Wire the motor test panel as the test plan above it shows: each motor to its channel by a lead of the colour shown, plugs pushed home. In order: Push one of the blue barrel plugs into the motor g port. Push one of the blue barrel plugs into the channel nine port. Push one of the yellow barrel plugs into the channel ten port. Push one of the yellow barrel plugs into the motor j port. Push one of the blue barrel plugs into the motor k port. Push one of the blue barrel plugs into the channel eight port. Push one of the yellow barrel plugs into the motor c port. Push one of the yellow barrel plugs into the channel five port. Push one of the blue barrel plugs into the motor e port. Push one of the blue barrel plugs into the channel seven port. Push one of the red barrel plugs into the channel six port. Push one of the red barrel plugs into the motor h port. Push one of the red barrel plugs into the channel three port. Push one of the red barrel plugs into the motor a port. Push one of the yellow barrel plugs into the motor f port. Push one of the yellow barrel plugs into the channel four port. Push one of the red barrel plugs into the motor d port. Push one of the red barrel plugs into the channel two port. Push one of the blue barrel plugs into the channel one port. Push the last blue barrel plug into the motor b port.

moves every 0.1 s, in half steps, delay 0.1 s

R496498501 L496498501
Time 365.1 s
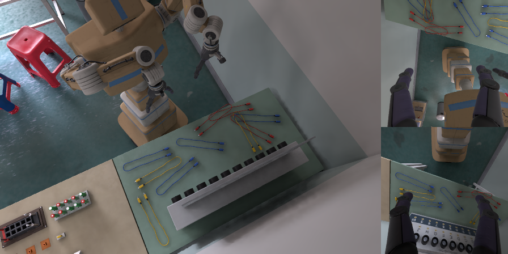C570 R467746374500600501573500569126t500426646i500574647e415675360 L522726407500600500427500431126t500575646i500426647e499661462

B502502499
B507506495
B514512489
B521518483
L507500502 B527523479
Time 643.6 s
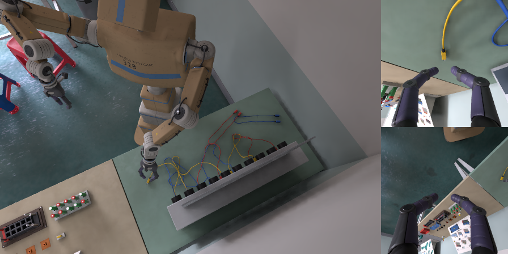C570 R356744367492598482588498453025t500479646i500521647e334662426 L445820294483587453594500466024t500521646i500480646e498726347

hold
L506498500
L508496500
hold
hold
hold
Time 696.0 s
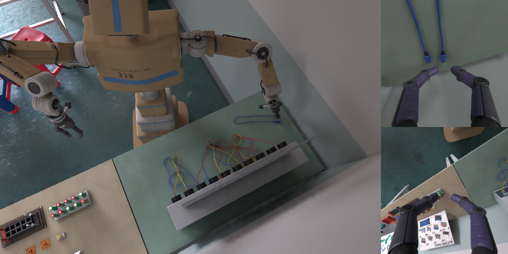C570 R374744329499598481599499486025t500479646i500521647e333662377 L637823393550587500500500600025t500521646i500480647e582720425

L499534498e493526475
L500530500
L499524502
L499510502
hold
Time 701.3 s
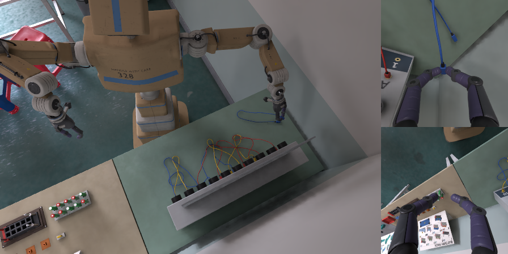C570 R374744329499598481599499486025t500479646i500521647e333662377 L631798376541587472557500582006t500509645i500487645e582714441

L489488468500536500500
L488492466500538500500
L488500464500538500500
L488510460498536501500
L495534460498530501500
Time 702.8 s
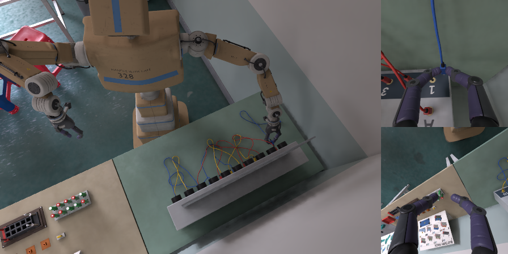C570 R374744329499598481599499486025t500479646i500521647e333662377 L622822346521587455590500543006t500509645i500487645e580725414

L477506463
L489502478
hold
L499496502
L499496502
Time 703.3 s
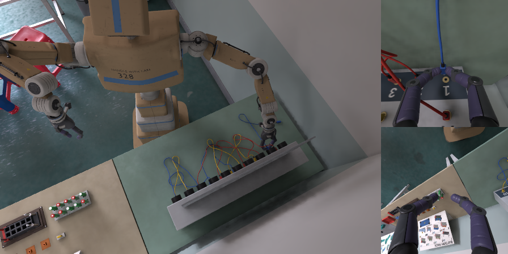C570 R374744329499598481599499486025t500479646i500521647e333662377 L616824339521587455590500543006t500509645i500487645e578727408

hold
L499496498
L507492490
L515488479500498500500
L514488475
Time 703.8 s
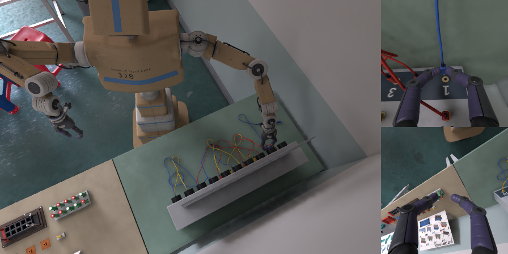C570 R374744329499598481599499486025t500479646i500521647e333662377 L617823338521587455590500543006t500509645i500487645e578727407

L510492478
L510496483
L510496483500500500500
L509496481
L509496481
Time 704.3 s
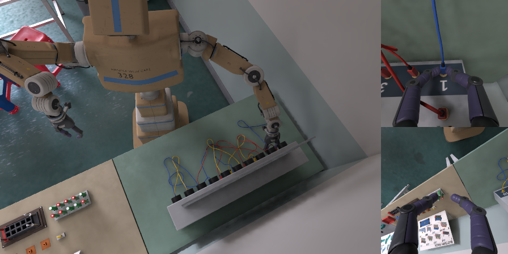C570 R374744329499598480599499486025t500479646i500521647e333662377 L620823333521587456590500543006t500509645i500487645e574730400

L508496485
hold
L503496495
L499494498
L498494499
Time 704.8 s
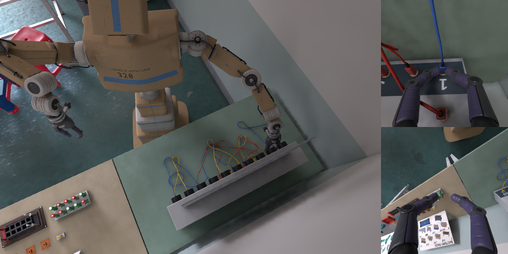C570 R374744329499598481599498486025t500479646i500521647e334662377 L621823332521588456590500543006t500508644i500486645e572732397

hold
hold
hold
Lt500515502i500492502
Lt500517501i500491502
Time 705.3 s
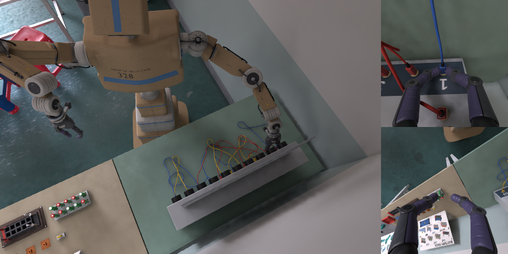C570 R374744329499598481599499486025t500479646i500521647e333662377 L621823332521587456590500543006t500509645i500486645e573731398

Lt500518501i500490502
Lt500506501i500492502
Lt500499500i500495501
hold
L494488508t500497500i500499500
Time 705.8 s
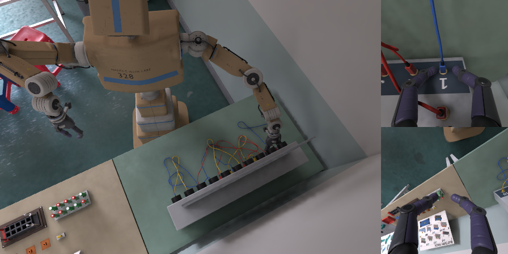C570 R374744329499598481599499486025t500479646i500521647e333662377 L621823331521587455590500543031t500524646i500476647e573731398

L489472520i500501500
L485448534
L478428546t500499500i500502500
L476414553i500503499
L478408552501498502500
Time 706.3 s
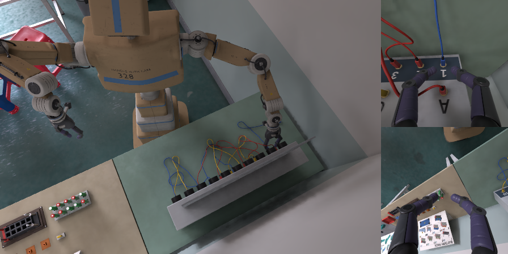C570 R374744329499598481599499486025t500479646i500521647e333662377 L618811338522587455590500544028t500521646i500477647e580722410

L486418552501490502500i500502499
L501436554500478500500
L511460551501468502500
L515480546501464502500
L519490543502464499500
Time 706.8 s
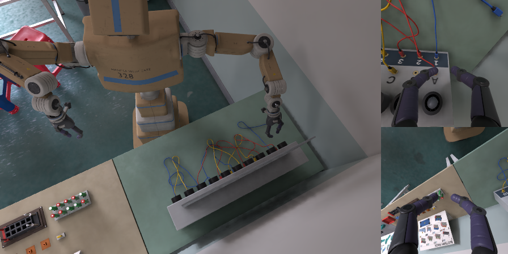C570 R374744329499598481599499486025t500479646i500521647e333662377 L617795352529587460581501559025t500521646i500479646e583715429

L522492539502464499500
L521496538500462500500
L523504537500462500500
L523510535500464500500
L525512536500464500500
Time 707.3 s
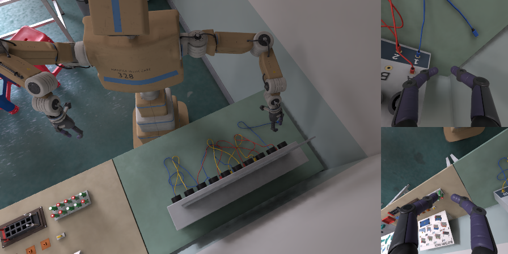C570 R374744329499598481599499486025t500479646i500521647e333662377 L624796362541587472556500583025t500521646i500479646e583715432

L523516535499464498500
L523522537499462498500
L523526535500464500500
L523532537502464499500
L523536535502464499500
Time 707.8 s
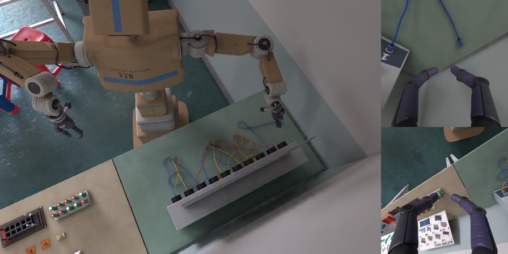C570 R374744329499598481599499486025t500479646i500521647e333662377 L631802372548587487526501597025t500521646i500479646e583716428

L523538535500462500500e497508455
L525538535499464498500
L526542534499464498500
L518546528500472500500
L507544517500484500500
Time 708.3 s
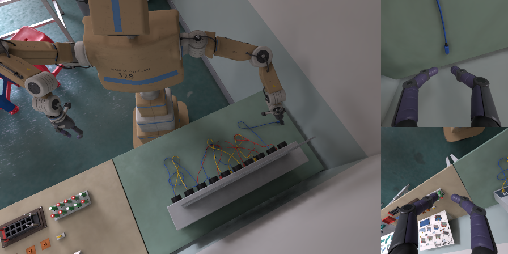C570 R374744329499598481599499486025t500479646i500521647e333662377 L638815381550587504492500600025t500521646i500479646e582719418

L500530506
hold
L496500501
hold
hold
L499508502
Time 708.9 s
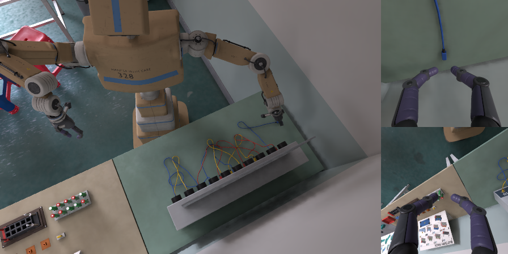C570 R374744329499598481599499486025t500479646i500521647e333662377 L638820382549587506488500599025t500521646i500479646e580723413

L499522502500498500500
L499532504
L497536505499498498500
L500532506499498498500
L499526504500498500500
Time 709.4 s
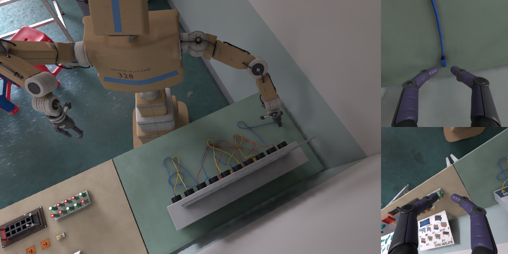C570 R374744329499598481599499486025t500479646i500521647e333662377 L639828383550587507487500599025t500521646i500479646e578730408

L499514502
hold
hold
hold
Lt500495500i500504500
hold
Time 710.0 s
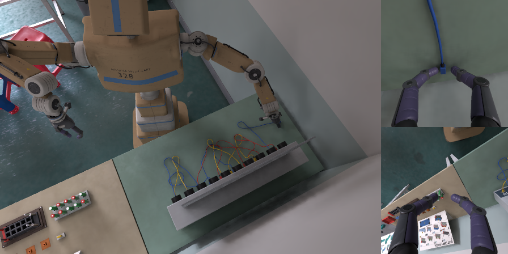C570 R374744329499598481599499486025t500479646i500521647e333662377 L639831383549587507486500599025t500521646i500480646e577732407

Li500504500
Lt500495500i500504500
Lt500495500i500504500
Lt500495500i500504500
L498496501t500494499i500504500
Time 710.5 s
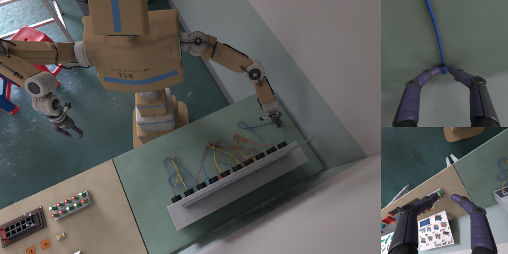C570 R374744329499598481599499486025t500479646i500521647e333662377 L639831383549587508486500599015t500516646i500485646e577732407

Lt500494499i500504500
L498494501t500499500i500501500
Lt500490496i500516493
L497486503t500481489i500530483
L497472503t500483491i500526486
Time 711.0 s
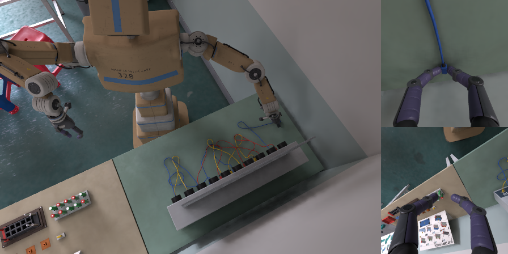C570 R374744329499598481599499486025t500479646i500521647e333662377 L639831383549587507486500599008t500512646i500487647e577732407

L496456501t500488494i500518491
L496442501t500489495i500518492
L496444501t500487494i500520490
L496456501t500484493i500524488
L497472503t500482491i500527485
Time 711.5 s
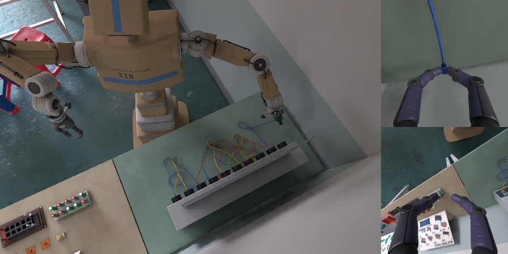C570 R374744329499598481599499486025t500479646i500521647e333662377 L638820383550587507486500599006t500511645i500488646e580724413

Lt500487494i500520490
Lt500489495i500518492
L496496501
hold
hold
hold
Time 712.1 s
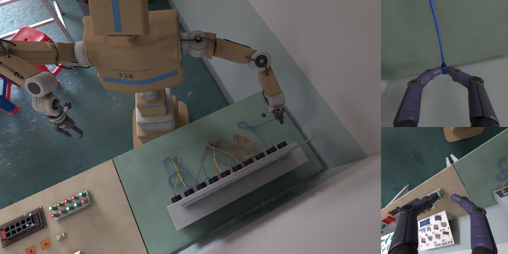C570 R374744329499598481599499486025t500479646i500521647e333662377 L638817383549587507486500599006t500511645i500488646e581722415

L498496501t500492498i500511496
Lt500480490i500520487
hold
Lt500481490
Lt500483491i500523487
Lt500484492
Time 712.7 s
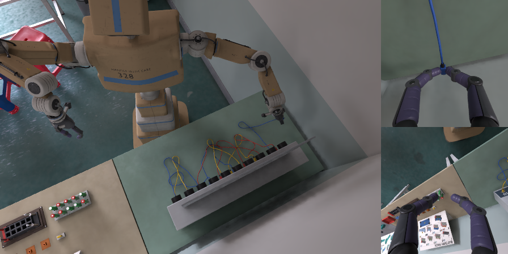C570 R374744329499598481599499486025t500479646i500521647e333662377 L638817383549587507486500599006t500509645i500486645e581722414

hold
hold
hold
L497474503
L496448501
L488428493499510498500
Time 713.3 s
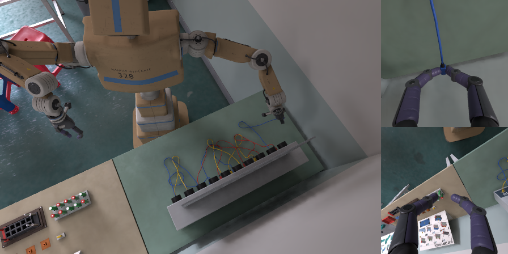C570 R374744329499598481599499486025t500479646i500521647e333662377 L638814383549587507486500599006t500509645i500486645e581721415

L477420479500520500500
L466436470500528500500
L459460466502534499500
L456476463502536499500
L453480459500538500500
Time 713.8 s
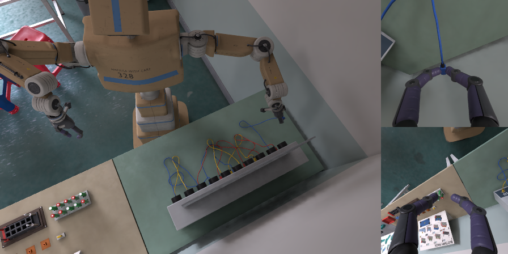C570 R374744329499598481599499486025t500479646i500521647e333662377 L631799375550586496509500600006t500509645i500487645e583716425

L451480460500540500500
L450482463500538500500
L452484462500538500500
L453486461501538502500
L454488463499538502500
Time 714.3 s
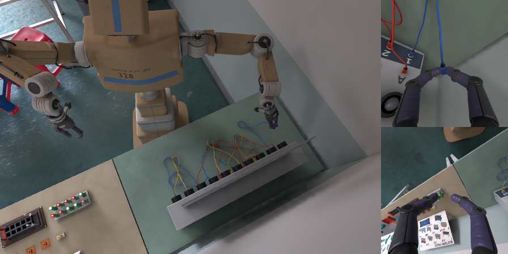C570 R374744329499598481599499486025t500479646i500521647e333662377 L619796364546586479543499590006t500509645i500487645e583715429

L452488464498538501500
L453492466500538500500
L455496465500538500500
L455500465501538502500
L454502463501538502500
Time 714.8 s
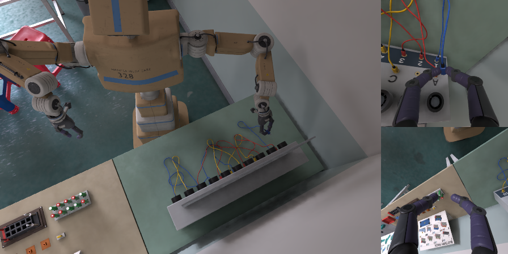C570 R374744329499598481599499486025t500479646i500521647e333662377 L607795353535587465571499570006t500509645i500487645e583715429

L458506456498538501500
L466510447498536501500
Re503500497 L483522442500526500500e495500447
L500530442500516500500
L512530449
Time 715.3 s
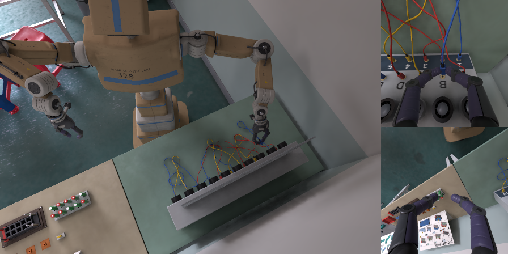C570 R374744329499598481599499486025t500479646i500521647e333662377 L599799339523587456589500546006t500509645i500487644e582715422

L514530469500502500500
L508514485
L501502498
hold
hold
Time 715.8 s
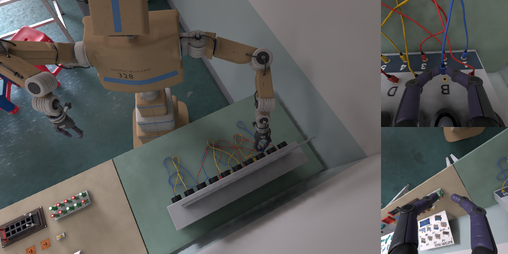C570 R374744329499598481599499486025t500479646i500521647e333662377 L602805332522587456590500544006t500509645i500487644e581717412

hold
hold
L507494490
L514492477500502500500
L513494473
L510496476500500500500
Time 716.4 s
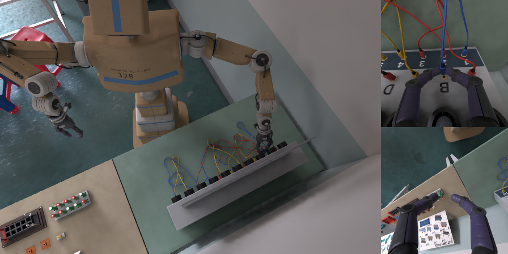C570 R374744329499598481599499486025t500479646i500521647e333662377 L604804329521587456590500543006t500509645i500487644e580717410

L509498481
L510498483
L510498483
L509498481
L510498483
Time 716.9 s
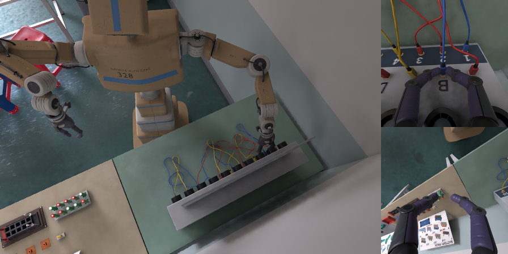C570 R374744329499598480599498486025t500479646i500521647e333662377 L606805325521587456590500543006t500509645i500487644e578718404

hold
L505498494
L501496498
hold
hold
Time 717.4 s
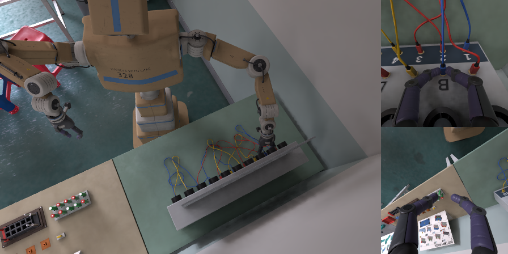C570 R374744329499598481599499486025t500479646i500521647e334662376 L606805325521587456590500543006t500509645i500487643e577718403

hold
Lt500488494i500518492
Lt500496498i500506498
Lt500501500i500499500
Lt500503500i500497500
Lt500505500i500496500
Lt500515501i500489502
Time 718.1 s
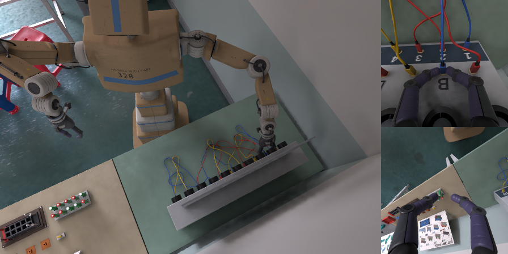C570 R374744329499598481599499486025t500479646i500521647e333662377 L607805324521587456590500544010t500511645i500484644e577719403

Lt500516501i500487502
Lt500511501i500493502
Lt500503500i500499501
hold
hold
hold
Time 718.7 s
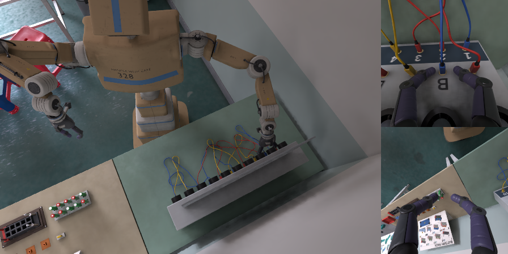C570 R374744329499598481599499486025t500479646i500521647e333662377 L607805324521587456590500544035t500526646i500475646e578718403

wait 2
L497494505
L492478515
L484462530
L474454553
L470452575
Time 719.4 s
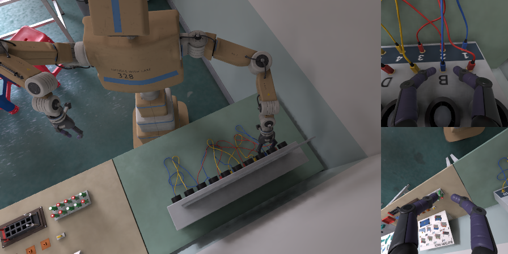C570 R374744329499598481599499486025t500479646i500521647e333662377 L604800328522587456590500544034t500526646i500475646e579717407

L490454588505500503500
L515458596509500504500
L539464593512500507500
L554470586512500507500
L555472584512500507500
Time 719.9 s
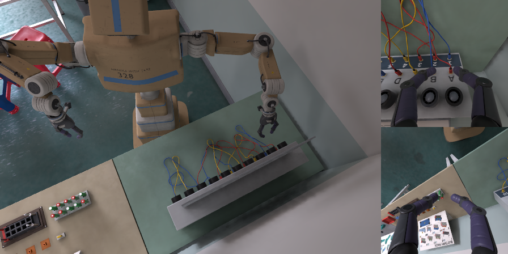C570 R374744329499598481599499486025t500479646i500521647e333662377 L609789353519590462590500544034t500526646i500475646e583714431

L549472582512498507500
L538476566510498505500
L526482547509500502500
L514490525
L505494509
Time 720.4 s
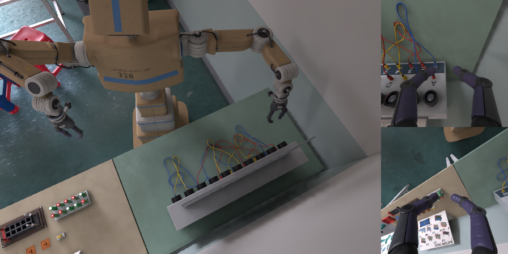C570 R374744329499598481599499486025t500479646i500521647e333662377 L618785368515594468590500544034t500526646i500475646e583714437

hold
hold
Lt500506500i500493500
Lt500518500i500481500
Lt500529500i500470500
Lt500536500i500463500
